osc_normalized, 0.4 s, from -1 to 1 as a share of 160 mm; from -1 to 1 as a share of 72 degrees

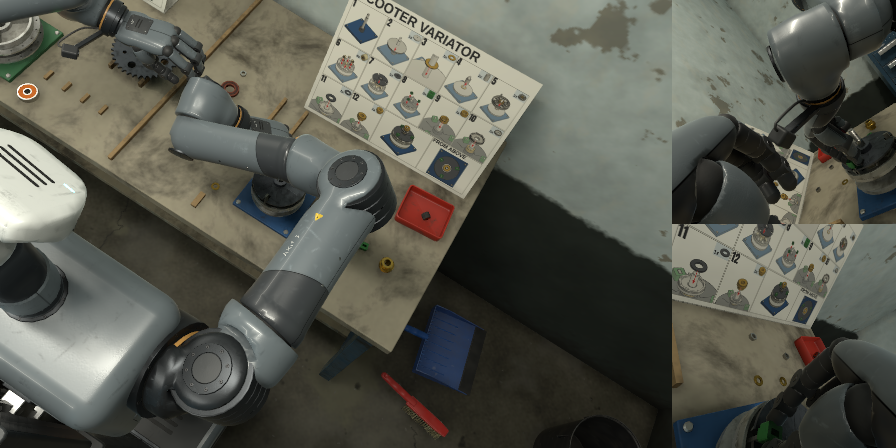R 516 -23 99, -7 -21 -98, 65 -75 11, 3, tips 18 32 124, 24 58 125, 6 45 63, -14 43 56. L 519 190 186, 16 -51 -84, -25 81 -54, 31, tips 17 -23 123, 26 -70 124, 6 -71 125, -15 -71 121. Base. Camera 23 -277 1106, 41 7 -91, 52 -84 17

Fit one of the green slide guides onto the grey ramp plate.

[-0.001, 0.000, -0.015, 0.000, 0.000, 0.000, 1.00, 0.000, 0.000, 0.000, 0.000, 0.000, 0.000, 0.000, 0.000, 0.000, 0.000, 0.000, 0.000, 0.000, 0.000, 0.000, 0.000, 0.000, 0.000, 0.36, 0.000, 0.000, 0.000, 0.000, 0.000, 0.000, 0.000, 0.000, 0.000, 0.000, 0.000, 0.000, 0.000, 0.000, 0.000]
